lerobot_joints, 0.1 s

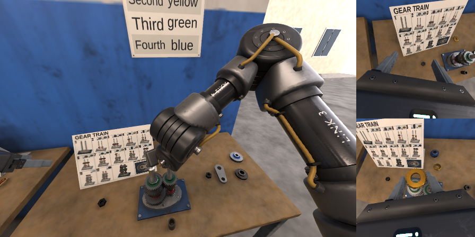R joints 126 2 -107 131 -69 -25 19, 484 -2 1091, 66 25 -71, 35 -94 0, 53. L joints 138 76 -120 122 -61 3 -66, 514 410 1116, 59 -27 -77, -41 -91 0, 88. Torso joints 727. Base. Head -11 30. Camera 139 -17 1448, 85 -17 -50, -20 -98 0
{"right_j1.pos": 126.4, "right_j2.pos": 2.1, "right_j3.pos": -107.4, "right_j4.pos": 131.0, "right_j5.pos": -68.6, "right_j6.pos": -25.1, "right_j7.pos": 19.3, "right_grip.pos": 49, "left_j1.pos": 137.6, "left_j2.pos": 75.9, "left_j3.pos": -119.6, "left_j4.pos": 121.9, "left_j5.pos": -61.2, "left_j6.pos": 3.0, "left_j7.pos": -65.5, "left_grip.pos": 80, "t1.pos": 727.2, "forward.pos": 0.0, "left.pos": 0.0, "turn_left.pos": 0.0, "pan.pos": -11.4, "tilt.pos": 29.9}

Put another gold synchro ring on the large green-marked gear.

{"right_j1.pos": 126.2, "right_j2.pos": -3.4, "right_j3.pos": -108.6, "right_j4.pos": 128.8, "right_j5.pos": -68.4, "right_j6.pos": -25.8, "right_j7.pos": 23.3, "right_grip.pos": 32, "left_j1.pos": 137.6, "left_j2.pos": 75.7, "left_j3.pos": -119.6, "left_j4.pos": 121.9, "left_j5.pos": -61.1, "left_j6.pos": 3.0, "left_j7.pos": -65.3, "left_grip.pos": 80, "t1.pos": 727.0, "forward.pos": -0.1, "left.pos": 0.0, "turn_left.pos": 0.0, "pan.pos": -11.4, "tilt.pos": 29.9}
